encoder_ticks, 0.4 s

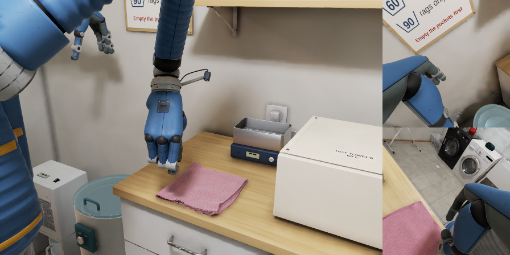R joints 132 27 19 116 129 62 19, 461 -372 113, 15 4 -99, -90 -41 -15, 14, tips 29 47 176, 31 104 179, 11 70 120, -18 64 107. L joints 141 33 45 108 90 51 -109, 705 191 373, 0 0 -100, -100 0 0, 154, tips 26 17 196, 37 -167 198, 7 -168 200, -22 -169 194. Torso joints 379. Camera -318 -928 600, 79 50 -36, 53 -85 -1
3548,2352,2264,3372,3513,2758,2266,14,29,47,176,31,104,179,11,70,120,-18,64,107,3649,2420,2561,3280,3070,2630,808,154,26,17,196,37,-167,198,7,-168,200,-22,-169,194,379

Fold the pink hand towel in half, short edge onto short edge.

3564,2308,2300,3386,3453,2822,2150,14,30,47,176,31,104,178,11,69,120,-18,64,106,3649,2420,2561,3280,3070,2630,809,154,26,17,196,37,-167,198,7,-168,200,-22,-169,194,379
